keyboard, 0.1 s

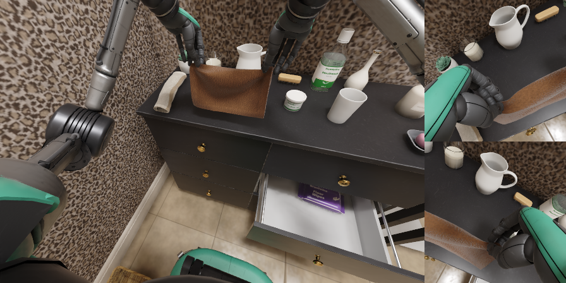R 133 209 419, -24 97 -7, 32 15 94, 0, tips 17 44 122, 20 60 126, 4 58 126, -12 52 122, -27 54 109. L -52 212 475, 16 97 -19, -30 -13 -95, 0, tips 16 -43 122, 21 -58 126, 4 -55 125, -12 -50 122, -28 -52 110. Base. Head 18 42. Camera 1265, -3 77 64, 100 4 0

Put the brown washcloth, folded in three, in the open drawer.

B 0 -13 0.0
